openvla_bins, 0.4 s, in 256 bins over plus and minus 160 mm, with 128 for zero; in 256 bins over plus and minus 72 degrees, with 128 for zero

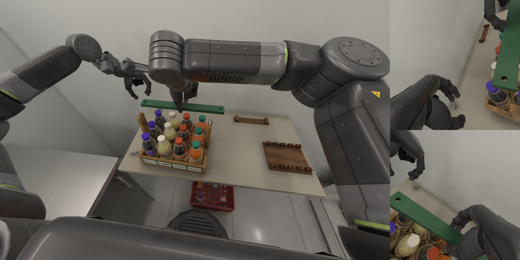R -47 -87 461, 0 64 77, 17 -76 63, 25, tips 15 27 124, 24 67 125, 6 67 125, -10 43 56, -22 42 51. L -231 -155 562, 0 64 77, -77 49 -41, 34, tips 15 -23 124, 24 -72 125, 6 -71 125, -10 -41 66, -21 -39 59. Head 7 50. Camera 1483, 0 -64 -77

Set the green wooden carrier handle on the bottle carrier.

108 138 123 128 128 129 27 128 128 128 128 128 128 128 128 128 128 128 128 128 128 128 128 128 128 128 128 128 90 128 128 128 128 128 128 128 128 128 128 128 128 128 128 128 128 128
